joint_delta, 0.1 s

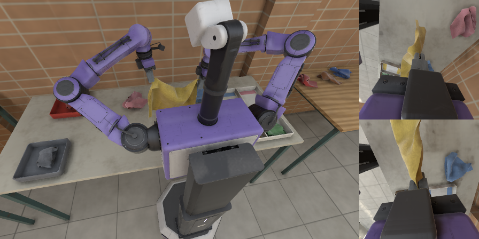R joints 155 32 41 117 -17 -73 -19, 412 -110 1087, 0 16 -99, 100 -2 0, 6. L joints 115 50 96 110 -16 -129 -145, 415 156 1168, -1 -10 -99, 97 22 -3, 2. Torso joints 754. Base. Camera -283 189 1667, 63 -17 -76, -23 -97 3

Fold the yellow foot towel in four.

R515499494498503457517498 L503491483504499475496503 B500500500
